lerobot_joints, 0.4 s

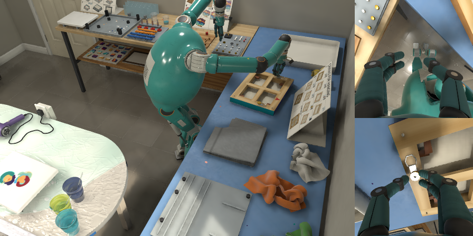R joints 100 38 -61 62 -100 95 11, 624 -117 866, -1 -1 -100, -84 -55 1, 19, tips 0 -19 146, 12 17 146, -12 18 147. L joints 122 71 -57 136 -56 97 7, 293 137 1052, 0 1 -100, -1 -100 -1, 40, tips 0 29 146, 12 -28 147, -12 -28 147. Torso joints 414. Base. Camera -265 -1660 2027, 9 74 -67, 98 -19 -7
{"right_j1.pos": 99.6, "right_j2.pos": 37.8, "right_j3.pos": -61.3, "right_j4.pos": 62.0, "right_j5.pos": -100.3, "right_j6.pos": 95.0, "right_j7.pos": 11.0, "right_grip.pos": 15, "right_thumb_x.pos": 0.0, "right_thumb_y.pos": -18.7, "right_thumb_z.pos": 145.6, "right_index_x.pos": 11.5, "right_index_y.pos": 17.5, "right_index_z.pos": 146.5, "right_middle_x.pos": -11.5, "right_middle_y.pos": 17.8, "right_middle_z.pos": 146.9, "left_j1.pos": 122.2, "left_j2.pos": 70.8, "left_j3.pos": -57.0, "left_j4.pos": 136.1, "left_j5.pos": -56.1, "left_j6.pos": 96.9, "left_j7.pos": 7.2, "left_grip.pos": 32, "left_thumb_x.pos": 0.0, "left_thumb_y.pos": 29.1, "left_thumb_z.pos": 145.7, "left_index_x.pos": 11.5, "left_index_y.pos": -27.9, "left_index_z.pos": 146.6, "left_middle_x.pos": -11.5, "left_middle_y.pos": -27.9, "left_middle_z.pos": 146.6, "t1.pos": 413.9, "forward.pos": 0.0, "left.pos": 0.0, "turn_left.pos": 0.0}

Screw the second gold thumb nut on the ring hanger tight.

{"right_j1.pos": 100.6, "right_j2.pos": 38.7, "right_j3.pos": -63.9, "right_j4.pos": 62.8, "right_j5.pos": -98.1, "right_j6.pos": 93.6, "right_j7.pos": -42.7, "right_grip.pos": 15, "right_thumb_x.pos": 0.0, "right_thumb_y.pos": -18.5, "right_thumb_z.pos": 145.6, "right_index_x.pos": 11.5, "right_index_y.pos": 18.4, "right_index_z.pos": 146.5, "right_middle_x.pos": -11.5, "right_middle_y.pos": 17.7, "right_middle_z.pos": 146.9, "left_j1.pos": 122.2, "left_j2.pos": 70.8, "left_j3.pos": -57.1, "left_j4.pos": 136.1, "left_j5.pos": -56.1, "left_j6.pos": 96.9, "left_j7.pos": 7.3, "left_grip.pos": 32, "left_thumb_x.pos": 0.0, "left_thumb_y.pos": 29.0, "left_thumb_z.pos": 145.7, "left_index_x.pos": 11.5, "left_index_y.pos": -27.6, "left_index_z.pos": 147.0, "left_middle_x.pos": -11.5, "left_middle_y.pos": -27.6, "left_middle_z.pos": 147.0, "t1.pos": 413.9, "forward.pos": -0.1, "left.pos": -0.1, "turn_left.pos": 0.0}
